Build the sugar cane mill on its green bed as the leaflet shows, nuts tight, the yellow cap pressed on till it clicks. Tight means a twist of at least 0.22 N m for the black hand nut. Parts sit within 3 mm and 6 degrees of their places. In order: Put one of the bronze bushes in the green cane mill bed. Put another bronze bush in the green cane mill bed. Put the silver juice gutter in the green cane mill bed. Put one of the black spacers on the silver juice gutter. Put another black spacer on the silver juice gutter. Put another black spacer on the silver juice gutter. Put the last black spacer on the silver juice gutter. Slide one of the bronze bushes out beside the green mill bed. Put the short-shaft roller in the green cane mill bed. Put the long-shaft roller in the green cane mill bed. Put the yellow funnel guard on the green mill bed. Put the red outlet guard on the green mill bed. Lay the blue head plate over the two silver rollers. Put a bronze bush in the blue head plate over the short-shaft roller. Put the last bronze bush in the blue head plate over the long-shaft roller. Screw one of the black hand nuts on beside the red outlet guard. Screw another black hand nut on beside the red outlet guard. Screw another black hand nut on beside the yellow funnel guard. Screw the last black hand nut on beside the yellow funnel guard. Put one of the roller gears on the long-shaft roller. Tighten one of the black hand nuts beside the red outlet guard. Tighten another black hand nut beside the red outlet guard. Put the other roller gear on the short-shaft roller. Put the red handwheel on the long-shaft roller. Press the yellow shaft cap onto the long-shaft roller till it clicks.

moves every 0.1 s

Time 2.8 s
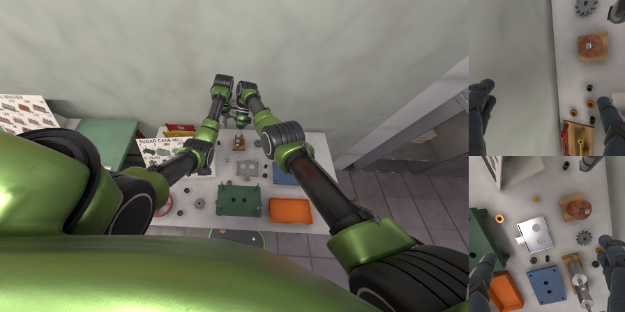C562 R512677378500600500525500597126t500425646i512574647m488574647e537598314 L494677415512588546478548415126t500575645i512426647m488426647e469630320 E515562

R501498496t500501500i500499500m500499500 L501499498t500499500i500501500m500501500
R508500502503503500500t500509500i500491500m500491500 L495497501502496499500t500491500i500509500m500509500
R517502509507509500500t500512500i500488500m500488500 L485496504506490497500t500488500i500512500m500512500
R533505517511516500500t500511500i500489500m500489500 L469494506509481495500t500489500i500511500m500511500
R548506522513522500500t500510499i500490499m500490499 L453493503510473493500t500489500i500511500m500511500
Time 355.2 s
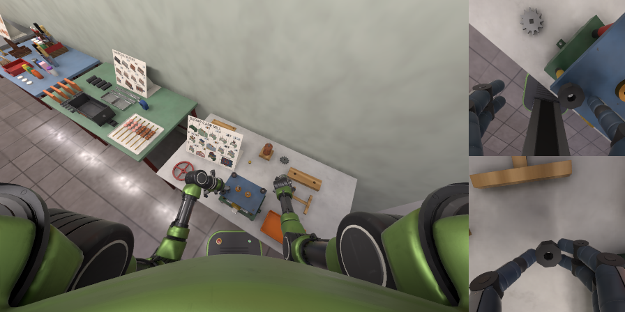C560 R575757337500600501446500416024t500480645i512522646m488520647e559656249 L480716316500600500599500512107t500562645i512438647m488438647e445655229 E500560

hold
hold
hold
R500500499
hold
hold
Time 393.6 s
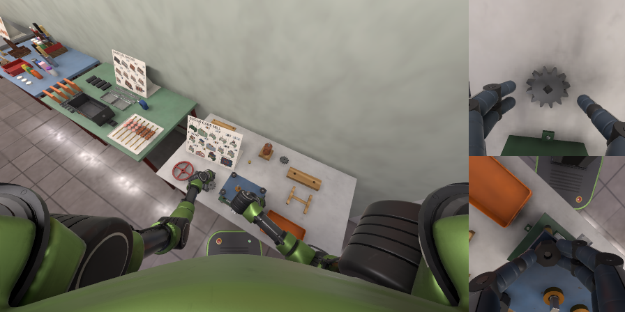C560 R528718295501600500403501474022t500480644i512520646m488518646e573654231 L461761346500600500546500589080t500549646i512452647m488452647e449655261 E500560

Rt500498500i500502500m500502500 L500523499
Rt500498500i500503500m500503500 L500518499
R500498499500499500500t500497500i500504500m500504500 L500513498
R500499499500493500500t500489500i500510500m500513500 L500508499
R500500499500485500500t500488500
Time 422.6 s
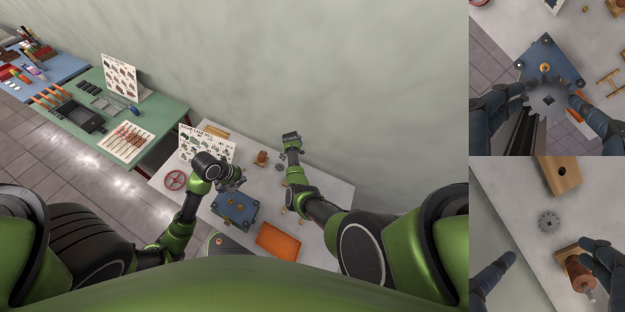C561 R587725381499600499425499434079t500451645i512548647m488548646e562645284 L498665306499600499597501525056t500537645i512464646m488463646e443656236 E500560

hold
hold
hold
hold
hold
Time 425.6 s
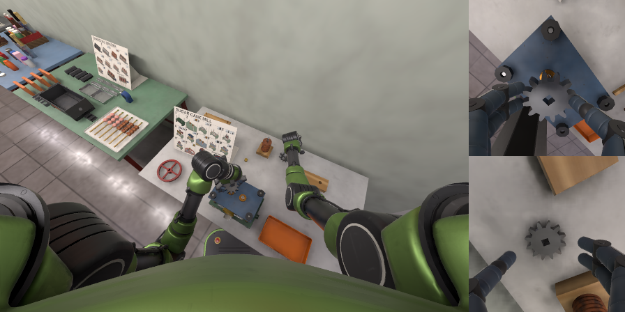C560 R589724383500600500425500434079t500451645i512548647m488548646e564645289 L499665308500600499597501525056t500537645i512464646m488463646e446656241 E500560

L500500499
hold
hold
R499499499
R499501499 L499500499
R499509499 L498506500
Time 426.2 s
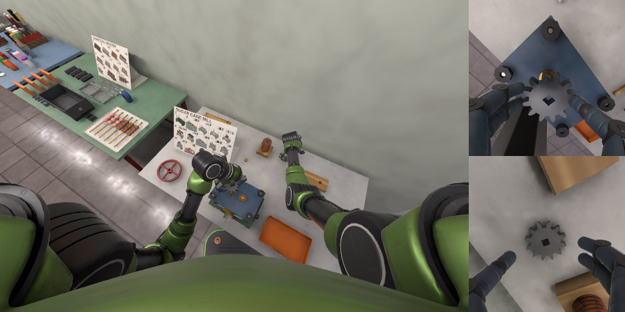C560 R589724383500600500425500434079t500451645i512548647m488548646e564645289 L499665308499600499597501525056t500537645i512464646m488463646e446656241 E500560

R499518499 L498513500499501499500
R499523499 L498517500
R499523498 L499517500
R499519498 L499513499
R499513499 L499509499
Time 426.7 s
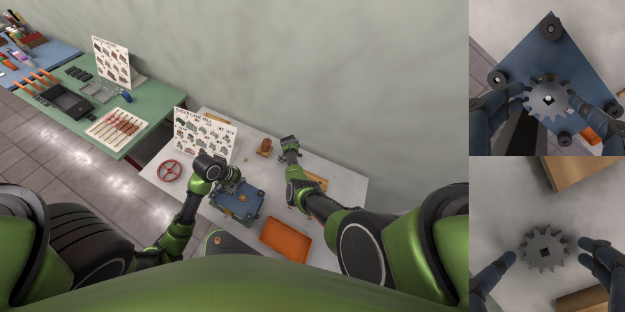C560 R589733383500600500425500434079t500451645i512548647m488548646e565643292 L499672308500600498597500524056t500537645i512464646m488463646e444656238 E500560

R500507499 L499507499
L499507499
hold
L500502499
hold
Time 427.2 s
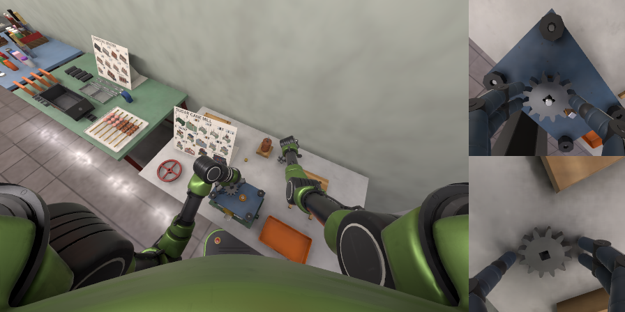C560 R589734383500600500425500434079t500451645i512548647m488548646e565642294 L498674309500600498597500524056t500537645i512464646m488463646e444656237 E500560

hold
R499499499t500502500i500499500m500498500 L500501499
Rt500506500i500495500m500494500 L499509499
L499518499
Rt500506500i500495500m500494500 L499521499
Rt500506500i500495500m500495500 L500517499
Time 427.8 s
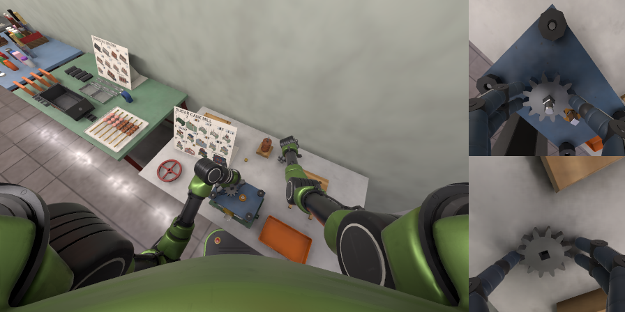C560 R588734383500600500425500434069t500457645i512543647m488543646e565642294 L498679309500600498597500524056t500537645i512464646m488463646e443655235 E500560

Rt500505500i500495500m500495500 L500510499
Rt500501500i500495500m500495500
Ri500495500m500495500
Ri500495500m500495500
Rt500501500i500499500m500499500
Rt500508500i500496500m500496500
Rt500516498i500491499m500491499
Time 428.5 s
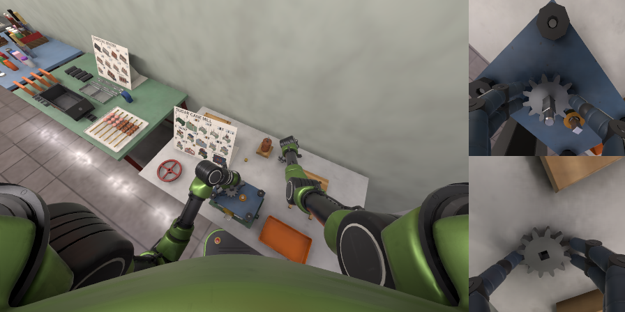C560 R589734383500600500425500434060t500460645i512537647m488537646e565642294 L499682309500600498597500524056t500537645i512464646m488463646e442655234 E500560

Rt500520497i500487498m500487498
Ri500487498m500487498
Rt500518496i500485497m500484497 L499499498
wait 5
L499499499
hold
hold
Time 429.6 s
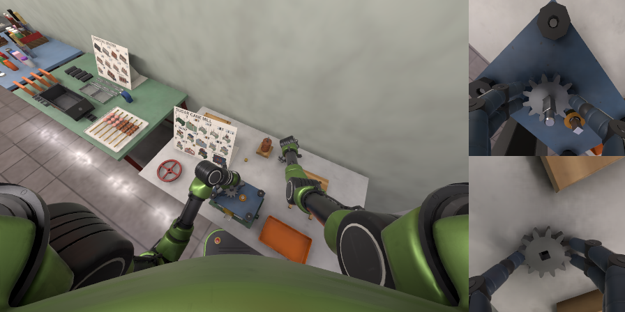C560 R588734383500600500425500434056t500463645i512536646m488536646e565642294 L498682308500600498597500524056t500537645i512464646m488463646e442655234 E500560

R500487499 Lt500492499i500507499m500508498
R500476499 Lt500501500i500501500m500501500
R500467500 L500498499t500501500i500498500m500498500
R499467499 Lt500502500i500497500m500497500
R499476499 L500497499t500503500i500496500m500496500
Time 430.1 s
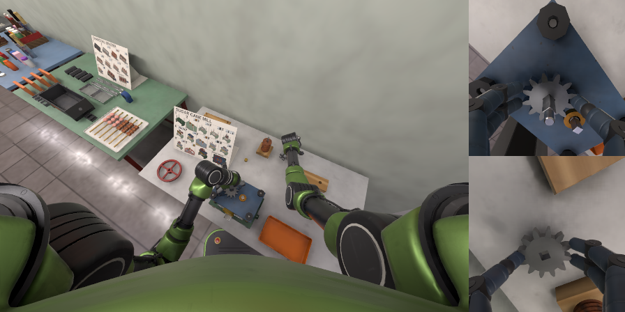C560 R589726383500600500425500434056t500463645i512536646m488536646e564644290 L498681308500600498597500524061t500539645i512462646m488461646e442655234 E500560

L499496499t500507500i500493500m500493500
L499484499t500508500
L498471499t500505500m500496500
L494456502
L486452505
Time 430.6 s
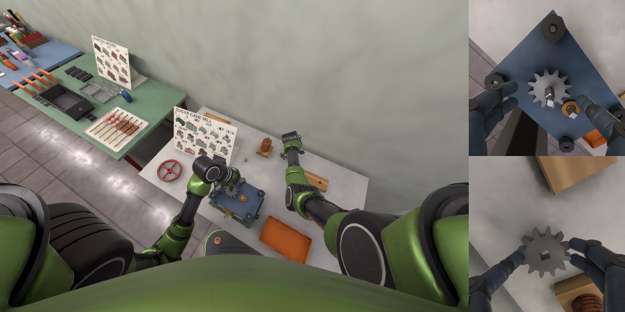C560 R588724383500600500425500434056t500463645i512536646m488536646e564645289 L497672309501600498597500524074t500547645i512455646m488455646e444656237 E500560

L470465513t500499500
L454486521
L444509525
L441524527500499500500
L442532527
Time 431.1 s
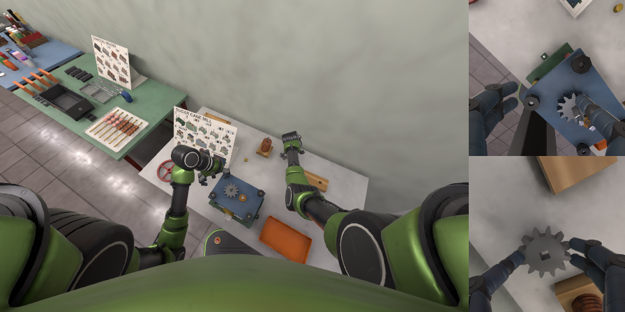C560 R588724383500600500425500434056t500463645i512536646m488536646e564645289 L479670318501600498597499525074t500546645i512455646m488455646e447656240 E500560

L442536527501499501500
L443536526
L443537526
L443536527
L442537527
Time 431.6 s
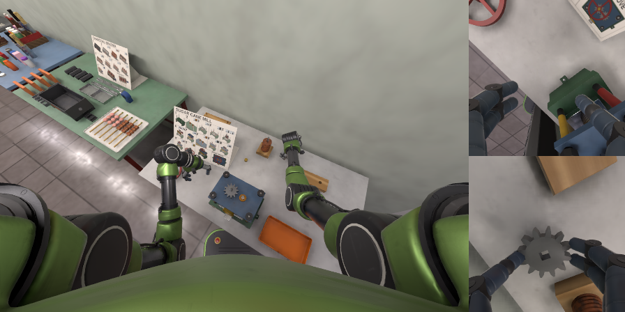C560 R588724383500600500425500434056t500463645i512536646m488536646e564645289 L456685329501600498597500525074t500546645i512455646m488455646e448656243 E500560

L442537527
L442537527501500501500
L443536527
L443536527
L443536527501499501500
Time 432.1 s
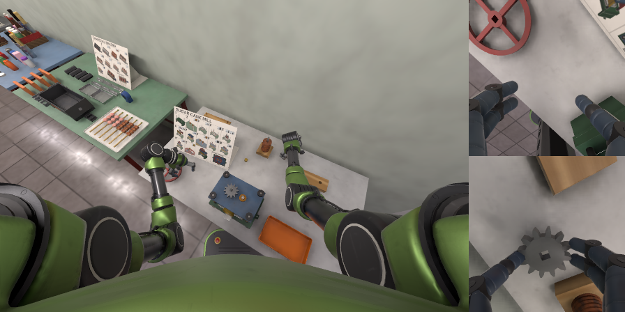C560 R588724383500600500425500434056t500463645i512536646m488536646e564645289 L433700340501600499597500525074t500546645i512455646m488455646e445655254 E500560

L443536527
L443536527
L443535526
L443535526501500501500
L445533525
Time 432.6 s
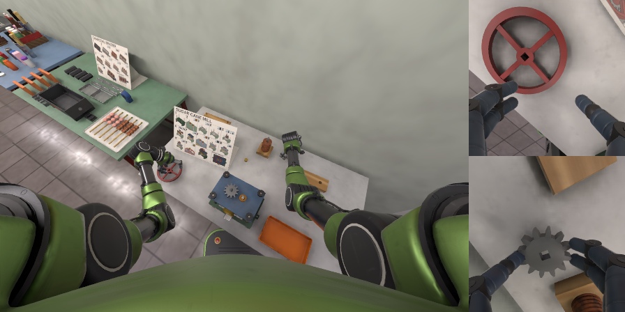C560 R589724383500600500425500434056t500463645i512536646m488536646e564645288 L410715351501600499596500526074t500546645i512455646m488455646e435651269 E500560

L453528522
L464522517
L478513509
hold
hold
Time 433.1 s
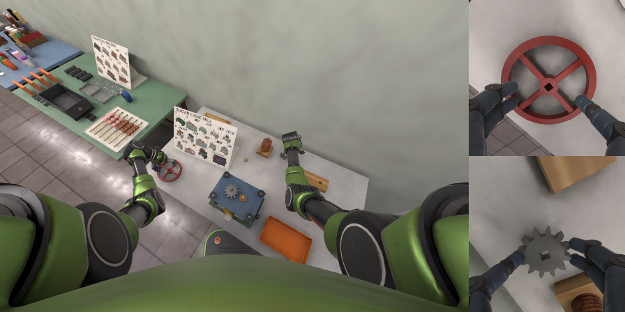C560 R589723383500600500425500434056t500463645i512536646m488536646e564645288 L398722357500600500597500526074t500546645i512455646m488455646e425645281 E500560

hold
hold
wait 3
L501499500
R501498499
hold
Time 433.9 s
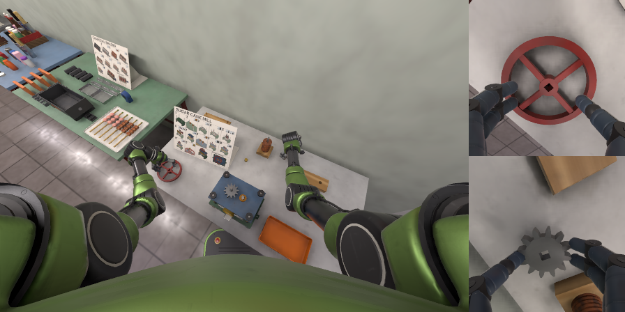C560 R589723383500600500425500434056t500463645i512536646m488536646e564645288 L398722357500600500597500526074t500546645i512455646m488455646e425645281 E500560

hold
hold
R493491489 L500509499
R485484477500499500500 L500518498
R476475463500497500500 L500524498501499500500
R470468453500496500500 L500523498501499500500
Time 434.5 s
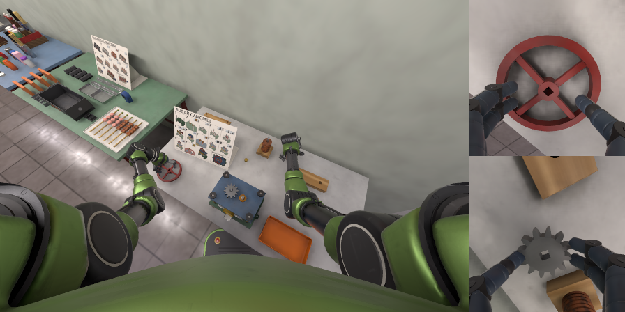C560 R585720377500600500426500433056t500463645i512536646m488536646e562649280 L398727357500600500596500526074t500546645i512455646m488455646e424644282 E500560

R466464448500496500500 L500518499
R465462446500496500500 L500513499
R465461446500496500500
R465460447499496501500 L501503499
R465459447499496501500
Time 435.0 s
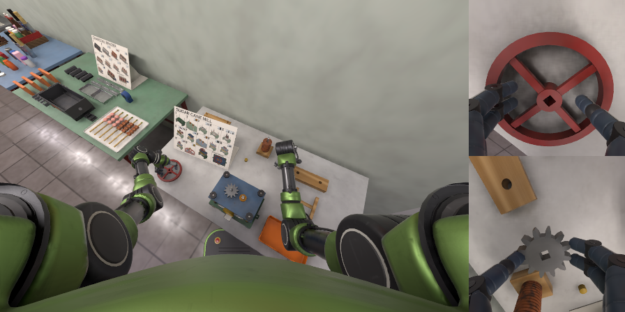C560 R573707359501600501429501430056t500463645i512536646m488536646e559655257 L398732357500600500596500527074t500546645i512455646m488455646e423643284 E500560

R465459448499495501500
R465458449499495500500
R465457450499495500500
R464456451500495500500
R464455452500495501500
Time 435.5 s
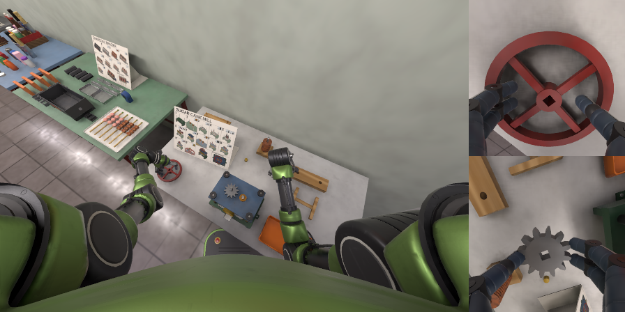C560 R557688337501600501434501425056t500463645i512536646m488536646e559656241 L398732357500600500596500527074t500546645i512455646m488455646e423643284 E500560

R463455453501495501500
R462457453501495501500
R457467452502494502500
R452478451503493502500
R446488452503493503500
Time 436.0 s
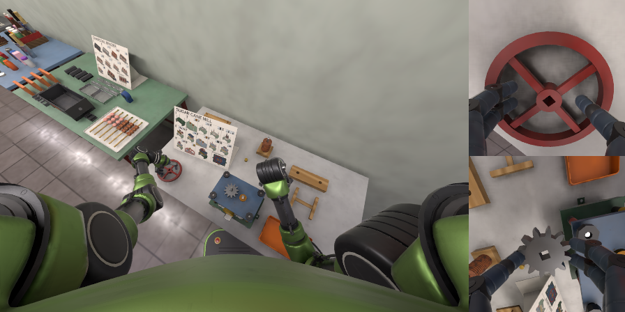C560 R541673318499600504440503420056t500463645i512536646m488536646e565655232 L398732357500600500596500527074t500546645i512455646m488455646e423643285 E500560

R443492455503493503500
R439495460501493503500
R439498466499493502500
R449505475495495499500
R464511484493497497500
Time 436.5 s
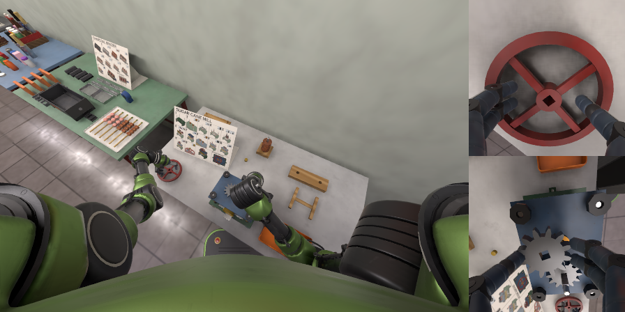C560 R518671303497600506448503415056t500463645i512536646m488536646e570655236 L398732358500600500596500527074t500546645i512455646m488455646e423643285 E500560

R480511492
R492506496496499498500
hold
hold
R500499499
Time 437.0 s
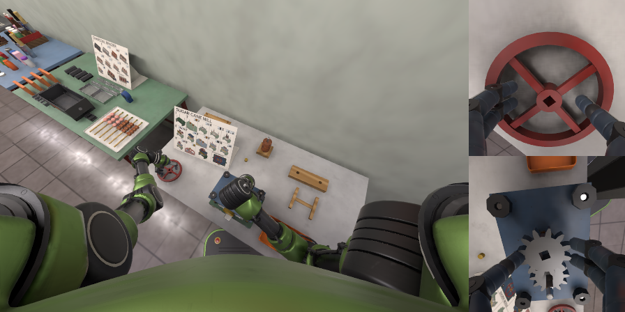C560 R513674301500600500449500414056t500463645i512536646m488536646e567655239 L398732357500600500596500527074t500546645i512455646m488455646e423643285 E500560

hold
hold
hold
hold
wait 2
R501501499500500501500 Lt500495500i500505500m500505500
